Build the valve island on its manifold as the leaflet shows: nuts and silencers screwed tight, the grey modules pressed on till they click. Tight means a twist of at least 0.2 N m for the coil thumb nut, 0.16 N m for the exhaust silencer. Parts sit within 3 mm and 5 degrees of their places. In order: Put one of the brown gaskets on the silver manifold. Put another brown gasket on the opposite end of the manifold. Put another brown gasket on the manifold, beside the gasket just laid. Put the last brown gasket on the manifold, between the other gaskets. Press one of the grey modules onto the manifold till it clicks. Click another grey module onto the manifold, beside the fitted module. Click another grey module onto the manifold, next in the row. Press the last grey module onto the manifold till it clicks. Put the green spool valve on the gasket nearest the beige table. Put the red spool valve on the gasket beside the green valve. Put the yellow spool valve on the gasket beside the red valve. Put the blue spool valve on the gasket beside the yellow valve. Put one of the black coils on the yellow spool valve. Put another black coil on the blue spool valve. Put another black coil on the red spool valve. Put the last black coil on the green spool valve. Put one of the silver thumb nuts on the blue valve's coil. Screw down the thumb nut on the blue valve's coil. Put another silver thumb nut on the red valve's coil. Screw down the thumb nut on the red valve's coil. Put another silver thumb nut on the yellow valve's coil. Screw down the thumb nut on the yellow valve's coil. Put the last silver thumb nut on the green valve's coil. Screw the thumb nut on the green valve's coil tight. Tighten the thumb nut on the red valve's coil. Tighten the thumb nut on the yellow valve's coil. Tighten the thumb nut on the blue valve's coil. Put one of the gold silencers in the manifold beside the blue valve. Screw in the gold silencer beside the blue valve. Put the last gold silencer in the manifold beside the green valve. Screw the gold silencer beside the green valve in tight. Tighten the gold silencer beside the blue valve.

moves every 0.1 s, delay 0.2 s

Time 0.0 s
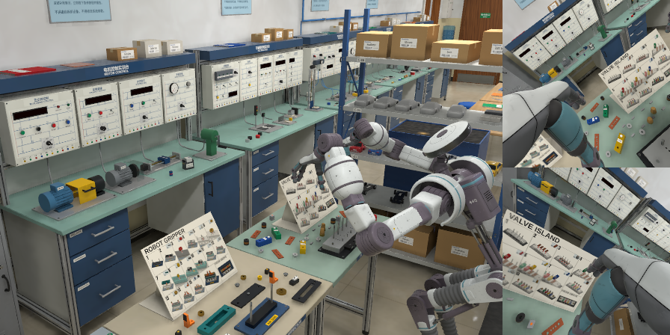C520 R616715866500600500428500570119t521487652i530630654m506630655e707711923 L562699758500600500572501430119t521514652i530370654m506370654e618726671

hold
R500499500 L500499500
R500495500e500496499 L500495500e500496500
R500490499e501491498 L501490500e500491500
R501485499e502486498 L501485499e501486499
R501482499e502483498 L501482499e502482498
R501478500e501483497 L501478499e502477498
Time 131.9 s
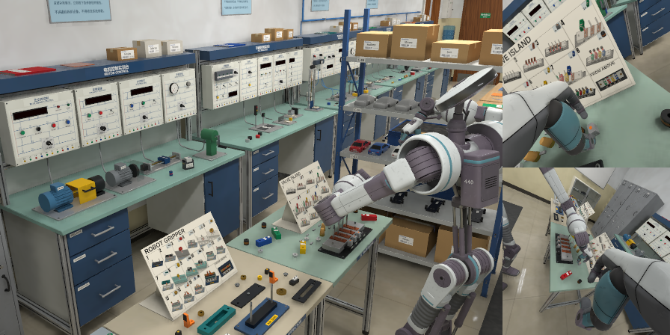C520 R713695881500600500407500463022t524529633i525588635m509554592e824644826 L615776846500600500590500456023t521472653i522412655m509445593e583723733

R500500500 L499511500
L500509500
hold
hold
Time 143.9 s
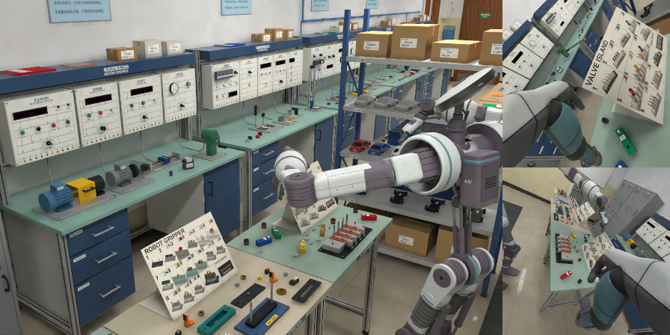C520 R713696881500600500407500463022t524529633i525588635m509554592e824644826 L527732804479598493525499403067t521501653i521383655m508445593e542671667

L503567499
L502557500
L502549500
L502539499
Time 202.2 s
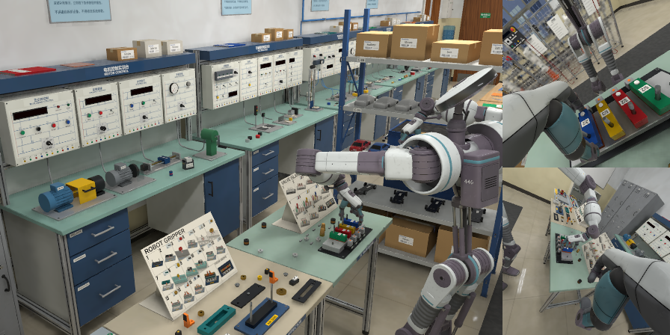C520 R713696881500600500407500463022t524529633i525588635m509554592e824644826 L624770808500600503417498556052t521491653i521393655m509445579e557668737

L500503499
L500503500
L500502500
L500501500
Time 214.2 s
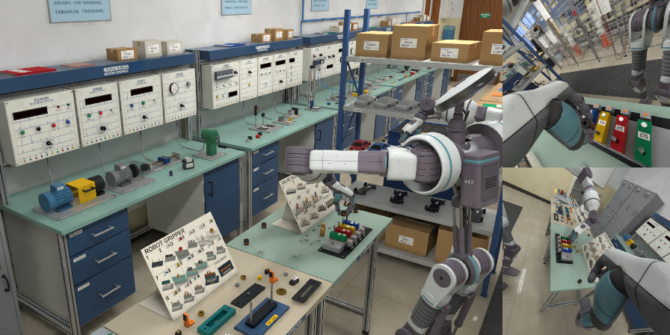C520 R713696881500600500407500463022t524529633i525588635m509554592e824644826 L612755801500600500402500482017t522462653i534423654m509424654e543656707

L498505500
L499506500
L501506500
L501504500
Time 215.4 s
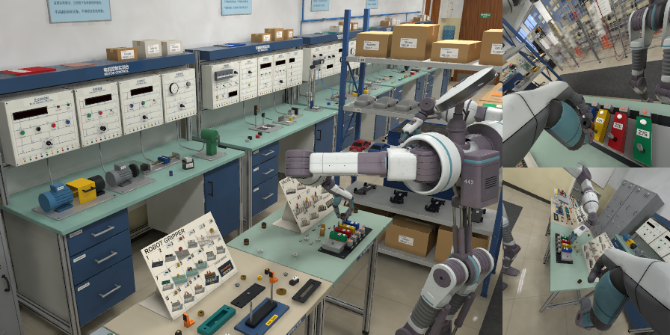C520 R713696881500600500407500463022t524529633i525588635m509554592e824644826 L612759801502600500402502483017t522462653i534423654m509424654e544659707

L500506500e501500503
L500506500
L500506500
L500506500
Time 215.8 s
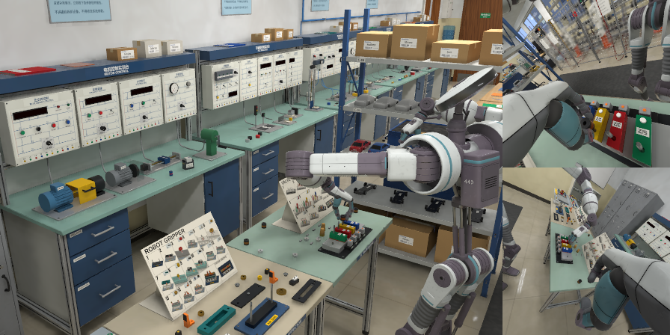C520 R713696881500600500407500463022t524529633i525588635m509554592e824644826 L612761801502600500402502483017t522462653i534423654m509424654e544660708

L500506500
L500506500
L500506500
L500505500
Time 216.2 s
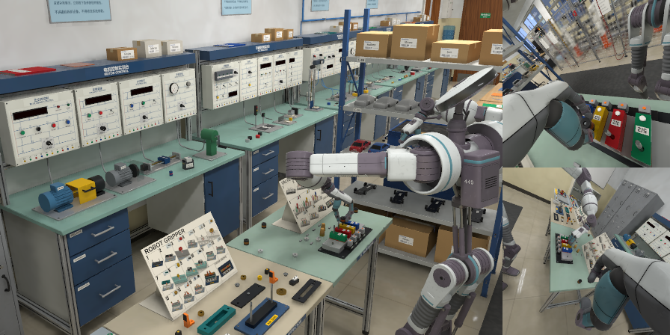C520 R713696881500600500407500463022t524529633i525588635m509554592e824644826 L612764801502600500402502482017t522462653i534423654m509424654e544662709

L500505500
L500505500
L500505500
L500504500
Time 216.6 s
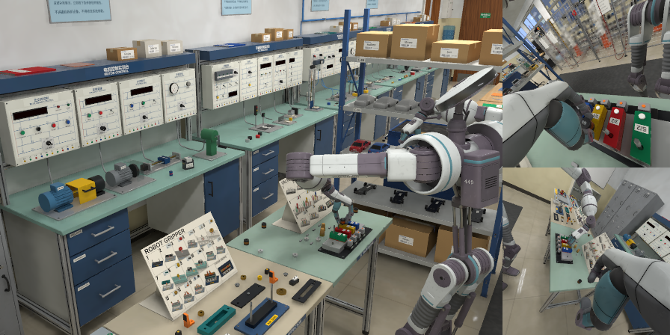C520 R713696881500600500407500463022t524529633i525588635m509554592e824644826 L612766801502600500402502483017t522462653i534423654m509424654e544663709

L500503500
L500502500t501488497i498508498m500504499
L500503500t502486496i498509497m500505498
L500500500t502484496i498510497
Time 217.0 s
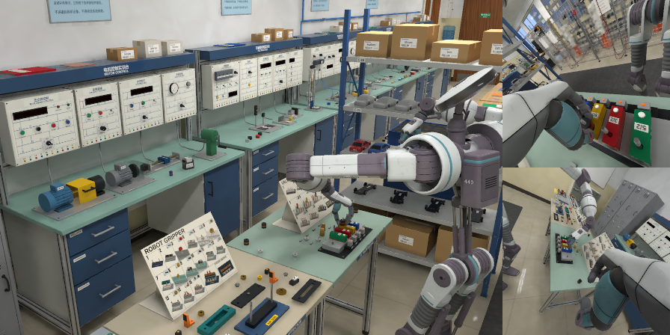C520 R713696881500600500407500463022t524529633i525588635m509554592e824644826 L612768801502600500402502483017t522462653i534423654m509425654e545664709

hold
Li498509497
hold
hold
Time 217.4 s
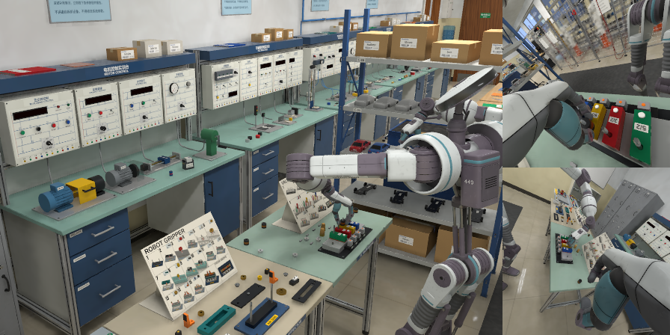C520 R713696881500600500407500463022t524529633i525588635m509554592e824644826 L612768801502600500402502483017t522461653i534424654m509425654e545664709

hold
Lt501491497i499506498m500503499
Lt500498500i500501500m500501500
Lt500501500i500499500m500499500
hold
Lt500501500i500499500m500499500
Li500499500m500499500
Lt500504500i500496500m500495500
Lt500506500i499493500m500492500
Li499495500
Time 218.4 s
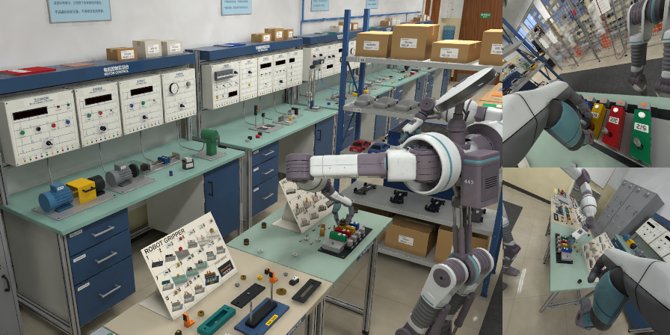C520 R713696881500600500407500463022t524529633i525588635m509554592e824644826 L612768801502600500402502483022t521464653i534421655m509422654e545664709

Lt500502500
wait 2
L500499500
L500497500
L500494500
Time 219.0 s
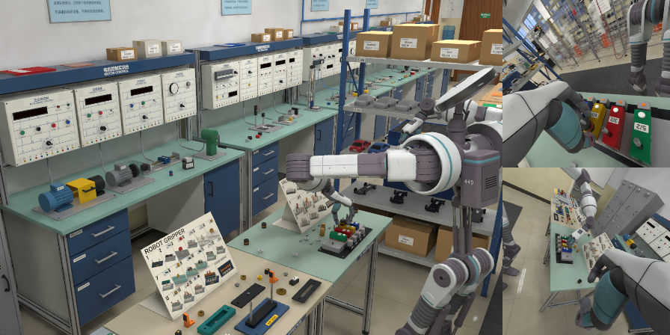C520 R713696881500600500407500463022t524529633i525588635m509554592e824644826 L612768801502600500402502482033t521469653i533415655m509415654e545664709

L500491500
L500486500t500503500i500498500m500498501
L500477500500498500500t500505500i500495500m500495501
L501467503500496500500m500496500e497481495
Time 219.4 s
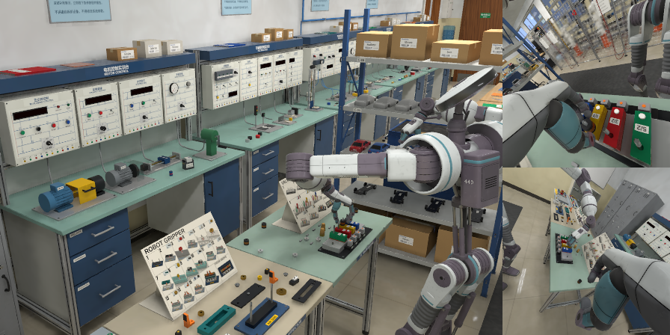C520 R713696881500600500407500463022t524529633i525588635m509554592e824644826 L612766801502600500402502482033t521469653i533415655m509415654e544663708

L504456510500495500500e498474499
L510460522499494500500
L518484540499495500500
L524510553499496500500e517507553
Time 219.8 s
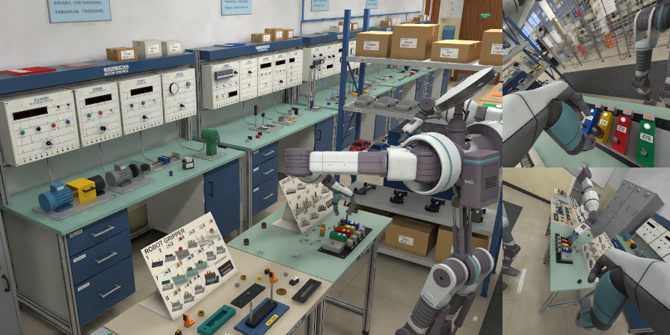C520 R713695881500600500407500463022t524529633i525588635m509554592e824644826 L612752803502600500402502478042t521473653i533410655m509411654e543656707

L526523560500497501500e523513559
L525524561501497501500e527516557
L526524559501497501500e530519554
L526525556501496500500e533521552
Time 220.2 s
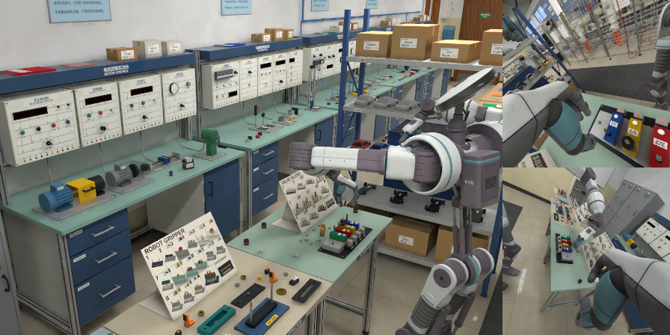C520 R713696882500600500407500463022t524529633i525588635m509554592e824644826 L622753825501600499404501471043t521474653i533410655m509411654e553658731

L527526556502496501500e536522549
L525525557502496501500e539522546
L524526555501496501500e541523543
L522526549501495501500e540522537
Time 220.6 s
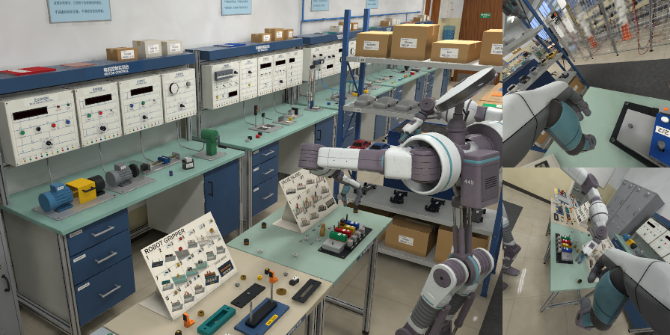C520 R713695881500600500407500463022t524529633i525588635m509554592e824644826 L632762846502600499406501467043t521474653i533410655m509411654e563665747

L519522541502495501500e535519530
L514518533502496501500
L510516523502496501500
L507512515
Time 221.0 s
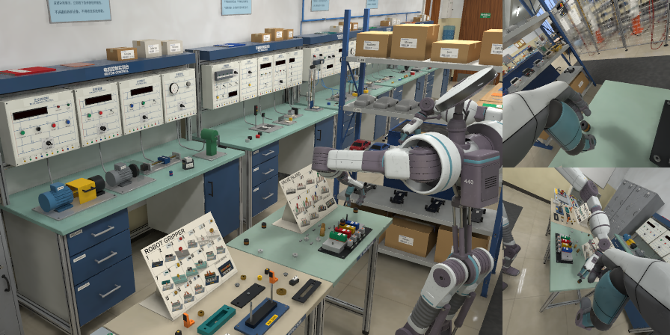C520 R713696882500600500407500463022t524529633i525588635m509554592e824644826 L641771867501600498408501461043t521474653i533410655m509411654e580674763

L503506508501498501500
hold
hold
hold
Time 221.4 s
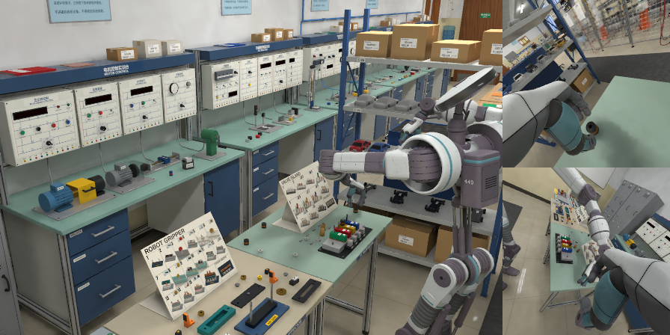C520 R713696881500600500407500463022t524529633i525588635m509554592e824644826 L644776874501600499409500458043t521474653i533410655m509411654e587679768

hold
hold
hold
L502505501
L503510502501501501500
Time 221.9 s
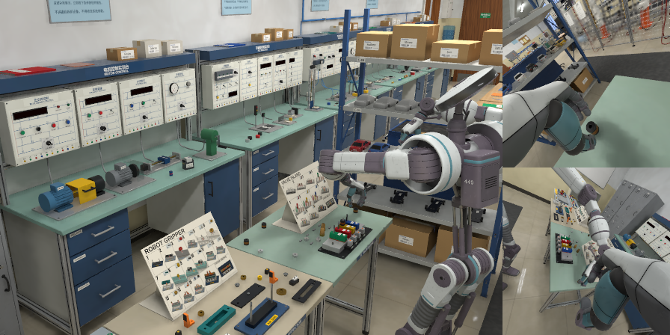C520 R713696881500600500407500463022t524529633i525588635m509554592e824644826 L644776874500600500410500457043t521474653i533410655m509411654e587678768

L503515502
L501514501
L500513500e506507502
L500510500e504504502
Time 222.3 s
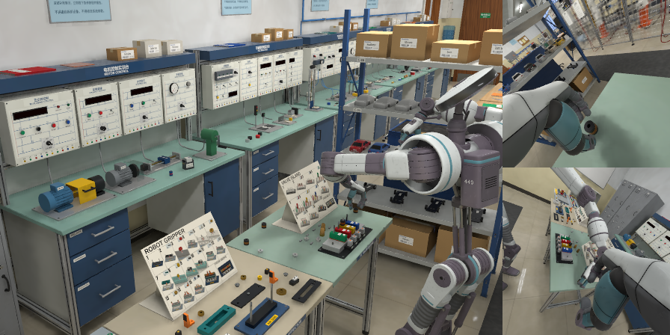C520 R713696881500600500407500463022t524529633i525588635m509554592e824644826 L645781875500600500409500458043t521474653i533410655m509411654e590682769

L501505500
hold
hold
Lt500497500i500502500m500501500
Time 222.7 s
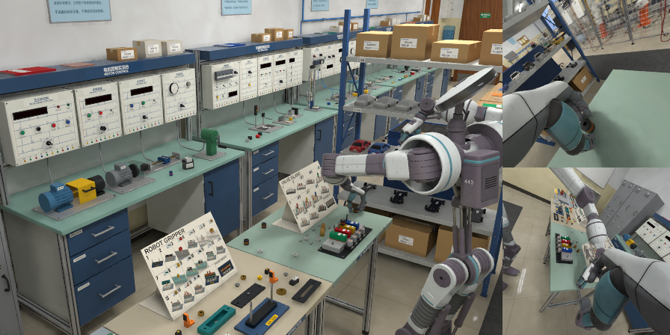C520 R713696881500600500407500463022t524529633i525588635m509554592e824644826 L645784874500600500409500458043t521474653i533410655m509411654e591683769

Lt500494500i500505500m500504500
Lt500494500i500505500
Lt500495500i500505500m500504500
Lt500496500i500505500m500504500
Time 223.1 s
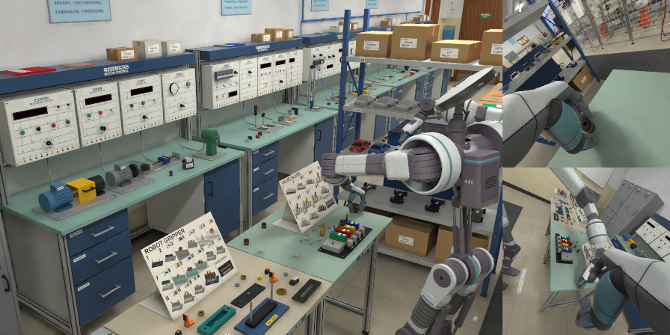C520 R713696881500600500407500463022t524529633i525588635m509554592e824644826 L645784874499600500409500458036t521470653i533414655m509413654e591683769

Lt500496500i500505500m500504500
Lt500496500i500506500m500504500
Lt500496500i500506500m500504500
Lt500496500i500506500m500504500
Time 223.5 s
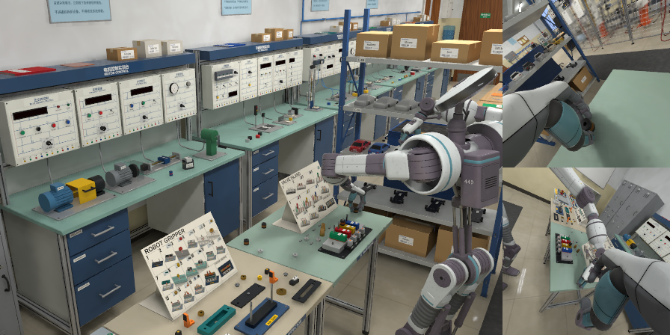C520 R713696881500600500407500463022t524529633i525588635m509554592e824644826 L645784874499600500409500458024t521464653i533421655m509418654e591683769

Lt500501500i500500499m500504500
Lm500504500
Lm500505500
Lm500501500
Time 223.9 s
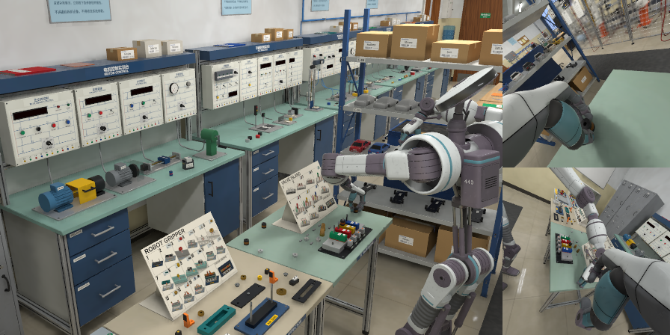C520 R713696881500600500407500463022t524529633i525588635m509554592e824644826 L645784874499600500409500458021t521464654i534423655m509423654e591683769

Lt501492498i500502500m500501499
Lt501487497i500504499m500502498
L499498500t501490498
L498490496500502500500t500491498i499504499m500504498
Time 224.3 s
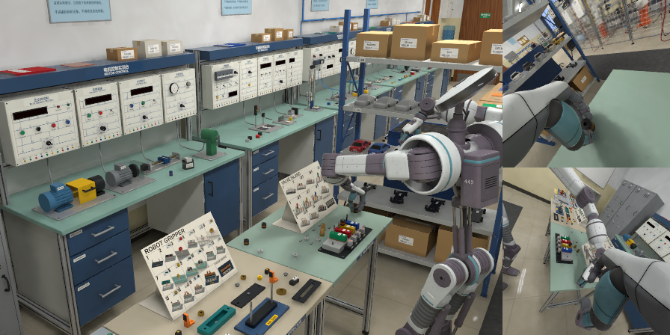C520 R713696881500600500407500463022t524529633i525588635m509554592e824644826 L645784874499600500409500458019t522463653i534422654m509424654e591683769

L495480489500505499500t500490498i499505499m500505498
L490473476500506499500t501489497i499506498m500506498
L484473463499506500500t501488497e464476476
L480473454499506500500t501486496i499507498m499507497e459472469
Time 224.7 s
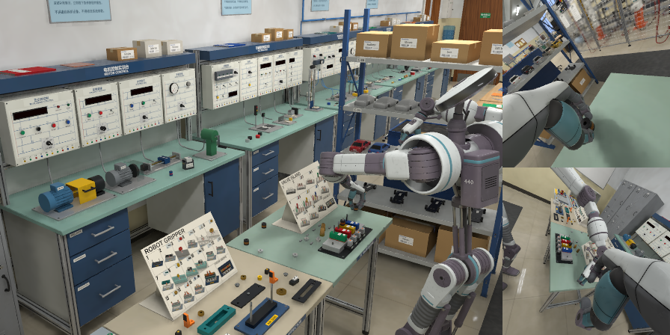C520 R714696882500600500407500463022t524529633i525588635m509554592e824644826 L644778872500600501407500462018t521461653i534422654m509424654e588681768

L479472450499506499500t501484495i499508498m499508497e458474464
L478474447499506499500e460477460
L479474447499506499500e463478459
L478472448498506499500e466478458
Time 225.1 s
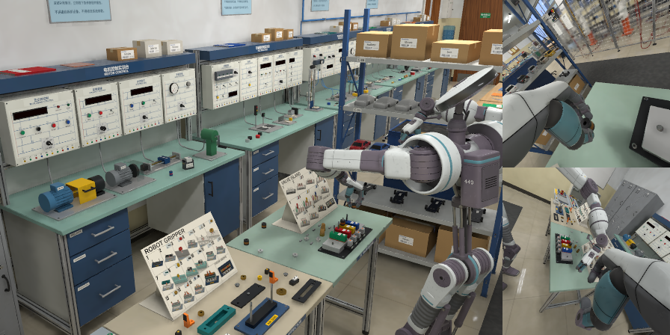C520 R713696881500600500407500463022t524529633i525588635m509554592e824644826 L636767852499600501405500470017t521461653i534423654m509424654e571670755

L479474448498506499500e470482458
L480479450498505499500e473485458
L481483454498504499500e478487460
L483493459498503499500e483493466
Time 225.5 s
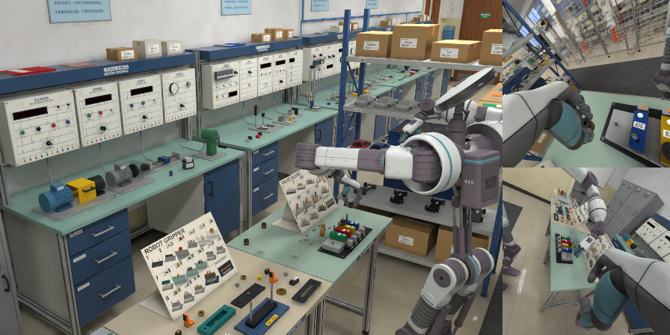C520 R713695881499600500407500463022t524529633i525588635m509554592e824644826 L626755829500600501402500479017t521460653i534423654m509424654e554659733

L486499466499503500500
L490505474
L493507483
L496505491i498509497
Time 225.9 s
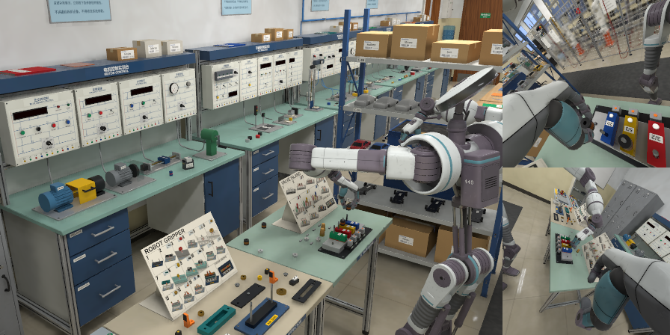C520 R713696881500600500407500463022t524529633i525588635m509554592e824644826 L621753815500600501402500482017t521460653i534423654m509424654e549657722

hold
L500500500499500500500
hold
hold
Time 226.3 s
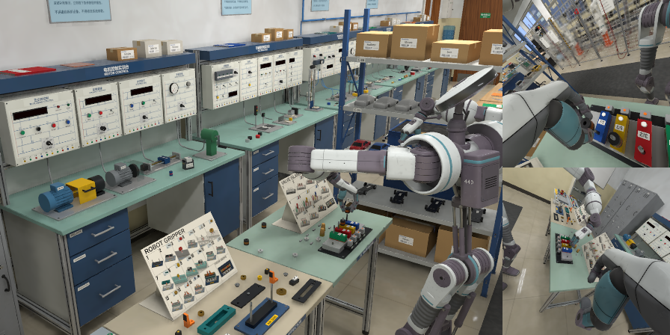C520 R713696881500600500407500463022t524529633i525588635m509554592e824644826 L619755812500600500402500482017t521461653i534423654m508424654e547658718

hold
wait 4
L499502499501500500500
L499504499
L499505499
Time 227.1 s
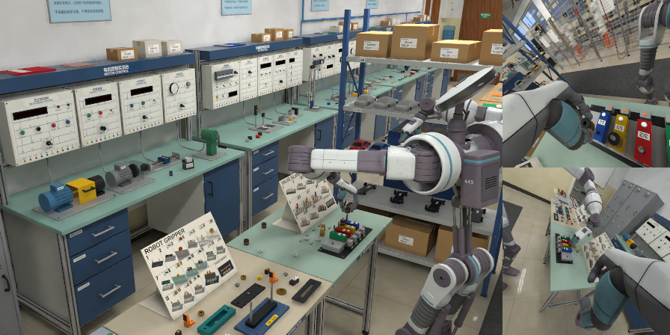C520 R713696881500600500407500463022t524529633i525588635m509554592e824644826 L619755812500600500402500482017t521461653i534423654m508424654e547658719

L499504500
L500503500
L500503500
L500502500
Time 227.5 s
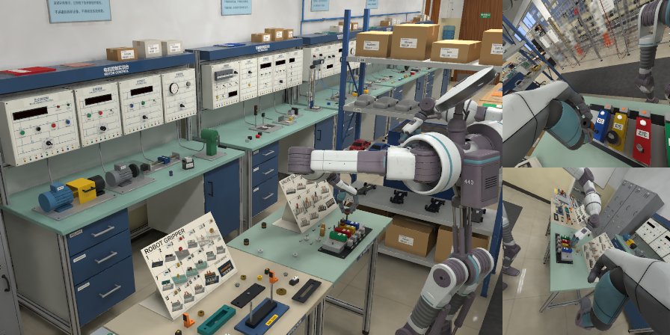C520 R713696881500600500407500463022t524529633i525588635m509554592e824644826 L619757812500600501402500482017t521461653i534423654m508424654e547659718

L500502500
L500502500
L500504500
L500505500
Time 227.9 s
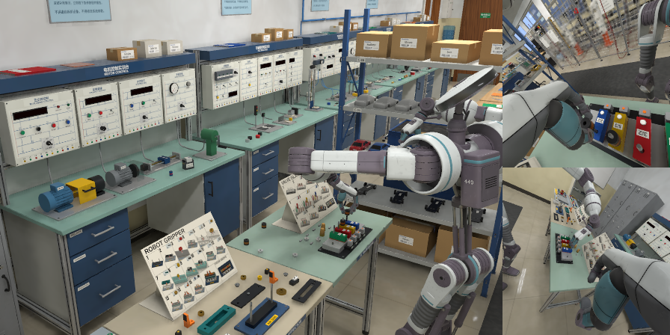C520 R713696881500600500407500463022t524529633i525588635m509554592e824644826 L619758812500600501402500482017t521461653i534423654m508424654e547660718

L500506500
L500506500e501499503
L500506500e501499503
L500505500
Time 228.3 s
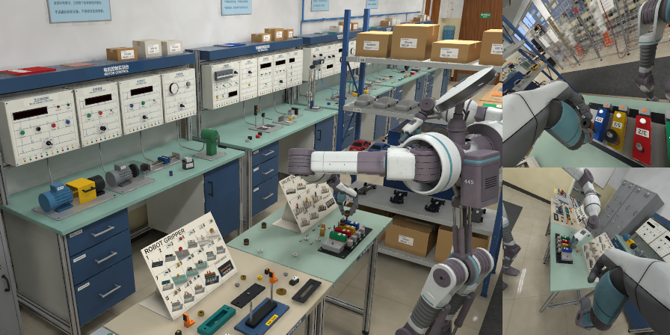C520 R713696881500600500407500463022t524529633i525588635m509554592e824644826 L619760812500600501402500482017t521461653i534423654m508424654e547661718

L500506499
L500506500
L500506500
L500506500
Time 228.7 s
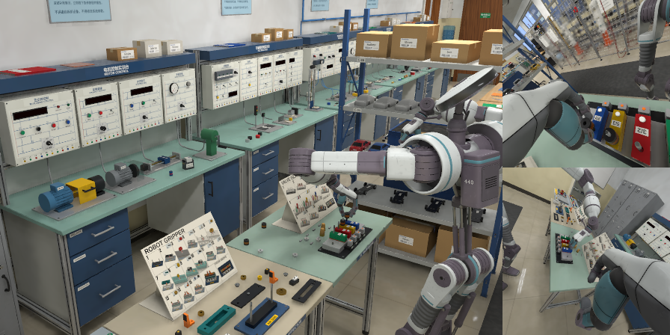C520 R713696881500600500407500463022t524529633i525588635m509554592e824644826 L619762812500600501402500482017t521461653i534423654m508424654e548661719

L500506500
L500506500
L500506500
L500505500
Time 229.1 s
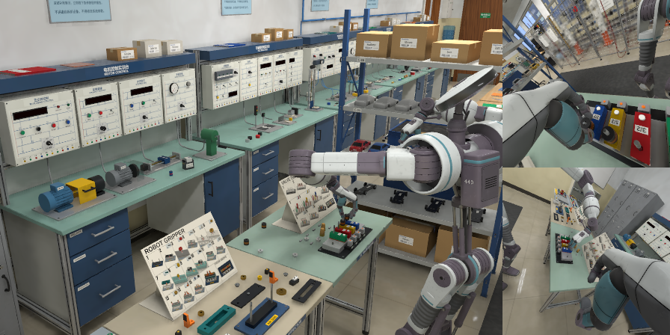C520 R713696881500600500407500463022t524529633i525588635m509554592e824644826 L619765812500600501402500482017t521461653i534423654m508424654e548663720

L500504500
L500503500
L500503500
hold
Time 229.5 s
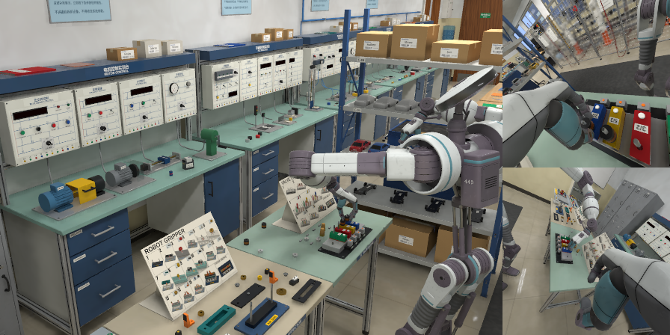C520 R713696881500600500407500463022t524529633i525588635m509554592e824644826 L619767812500600501402500482017t521461653i534423654m508424654e548665720

L500502500
L500503499
L500504499
L500500500
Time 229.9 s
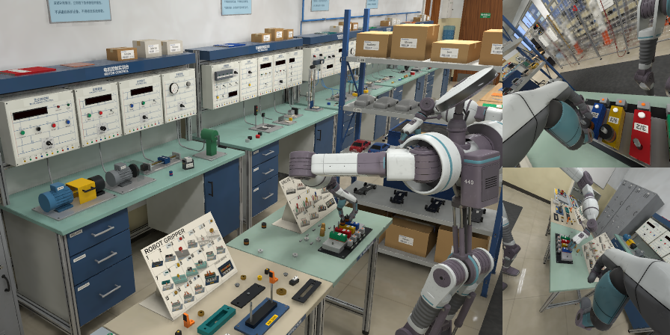C520 R713696881500600500407500463022t524529633i525588635m509554592e824644826 L619768812500600501402500482016t521461653i534423654m508425654e549665720

hold
hold
hold
hold
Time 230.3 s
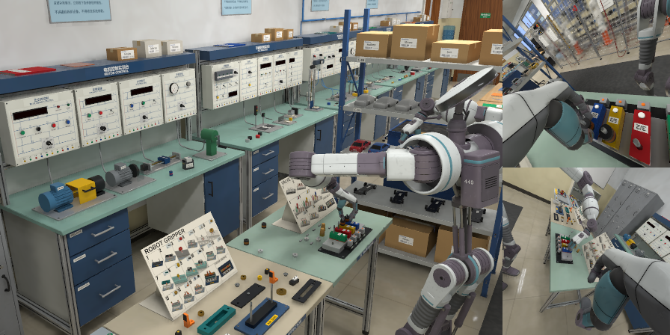C520 R713696881500600500407500463022t524529633i525588635m509554592e824644826 L619768812500600501402500482017t521461653i534424654m508425654e549665720

hold
Lt501491498i499505499m500504499
L499500500t500499500i500501500m500501500
Lt500501500i500499500m500499500
hold
Lt500501500i500499500m500499500
Li500499500
Lt500504500i500496500m500496500
Lt500505500i500493500m500492500
Lt501505500
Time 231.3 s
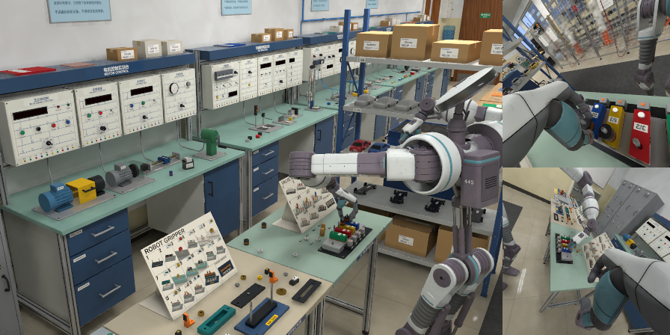C520 R713696881500600500407500463022t524529633i525588635m509554592e824644826 L619767812500600501402500482021t521463653i534421654m508422654e548665720

Li500498500m500496500
hold
hold
hold
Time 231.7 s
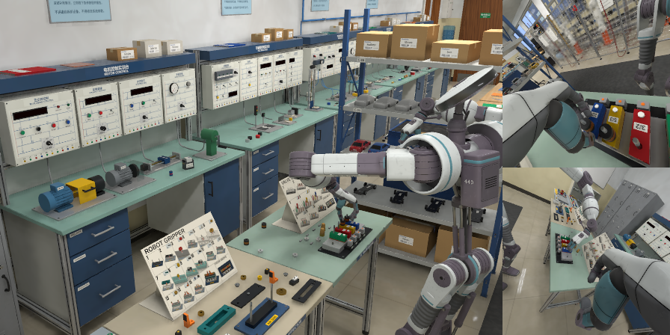C520 R713696881500600500407500463022t524529633i525588635m509554592e824644826 L619768812500600501402500482033t521469653i534415654m509415654e548665720

L500497500
L500494500
L500490500
L500485500t500503500i500496500m501497500
L500475501t500505500i500495500m501495500e497485497
L497464502500499500500e496479495
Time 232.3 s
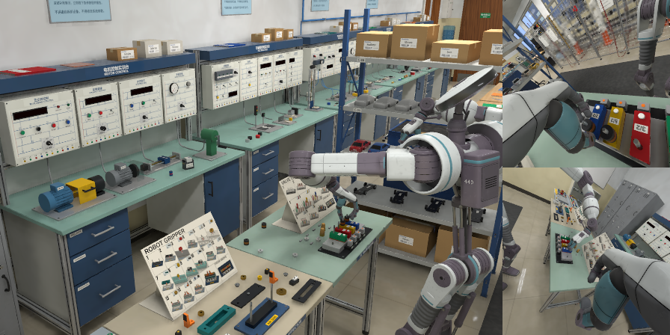C520 R713696881500600500407500463022t524529633i525588635m509554592e824644826 L619765812500600501402500482033t521469653i534416654m509415654e548664719

L490452505500497500500m500498500e495474491
L479447509499494500500e494474487
L466449515499490500500e494476485
L454459520499486500500e495481486
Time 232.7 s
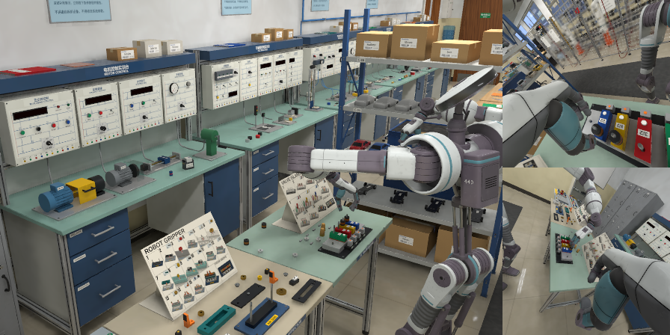C520 R713696881500600500407500463022t524529633i525588635m509554592e824644826 L617751813500600501402500480042t521473653i534411654m509410654e546656717

L446468524500484500500e496486488
L442474526500483500500e498489491
L441477526500482500500e499491494
L441475526500482501500e500490498
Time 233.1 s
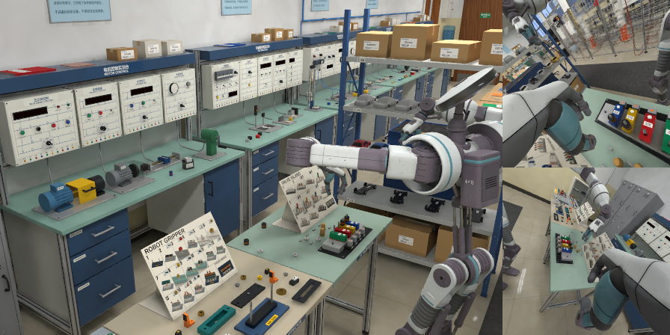C520 R713696881500600500407500463022t524529633i525588635m509554592e824644826 L600732820500600501407500463043t521473653i534411654m509410654e544648711

L442476525500482501500e500490501
L441477523500482501500e501491502
L438477519500483501500e501491501
L437476510501484501500e499490496
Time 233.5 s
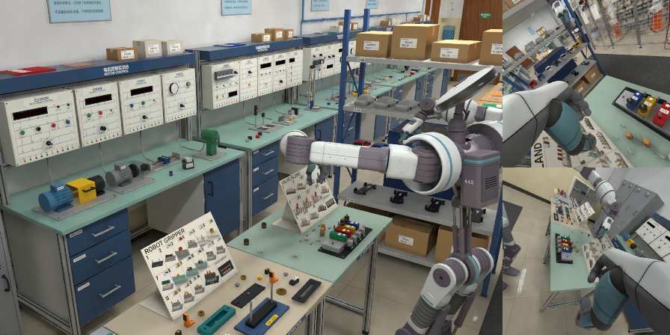C520 R713696881500600500407500463022t524529633i525588635m509554592e824644826 L572721832500600500422500438043t521473653i534411654m509410654e544643710

L437479498500486501500e497492490
L436479490500487501500e497492486
L436477486501487501500e497493485
L436485484500487501500e498497486
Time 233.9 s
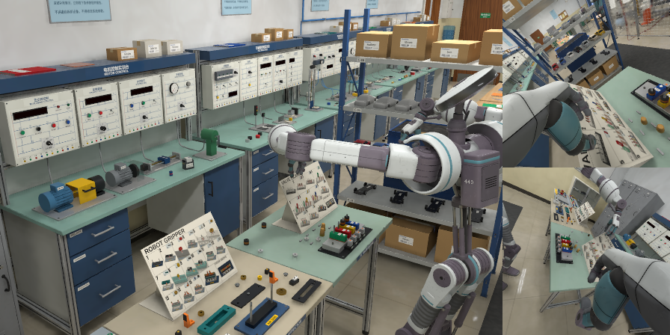C520 R713696881500600500407500463022t524529633i525588635m509554592e824644826 L546712835501600500437500422043t521473653i534411654m509410654e543640707

L437500483500487501500e497504492
L445519486499488501500e498511496
L460541490500491501500e499518499
L478560495500494501500e500526503
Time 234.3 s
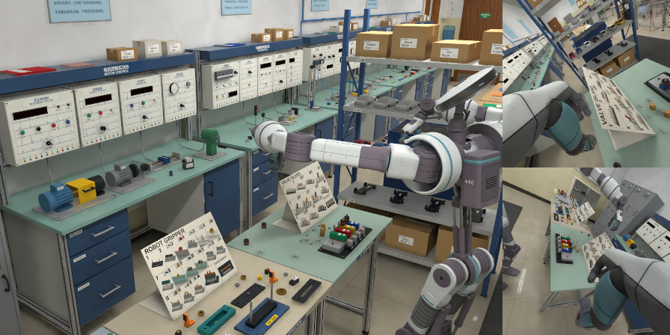C520 R714696881500600500407500463022t524529633i525588635m509554592e824644826 L523707829501600500451501413043t521473653i534411654m509410654e543640703

L491569497500496501500e500530505
L499570499500497501500e502531506
L502569500500497501500e503532508
L502567500e505533510
